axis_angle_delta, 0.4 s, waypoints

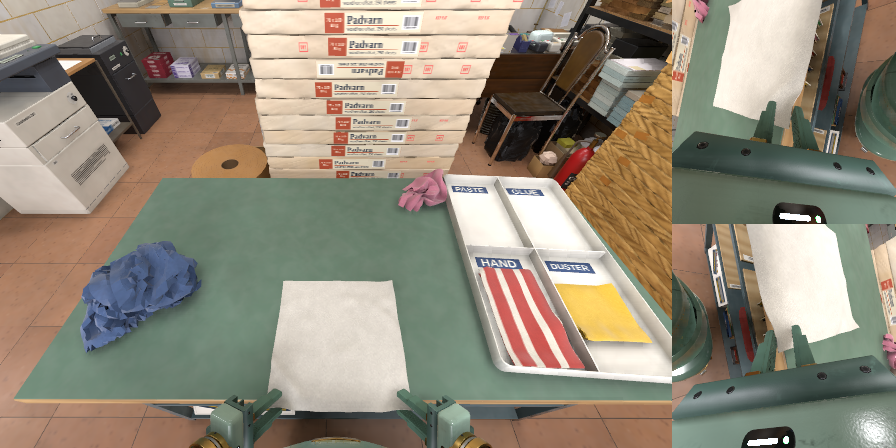R 214 -131 836, 61 50 -61, 71 0 71, 23. L 214 118 837, 61 -49 -62, -71 0 -71, 23. Base. Head 0 48. Camera 119 0 1455, 67 0 -74, 0 -100 0

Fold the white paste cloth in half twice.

right position: 0.0 0.0 0.1; rotation: -0.06 0.97 -0.22 0.8
left position: 0.0 0.0 0.2; rotation: -0.58 -0.56 -0.58 0.3
base: 0.0 0.1 0.0
head: -0.7 -0.1
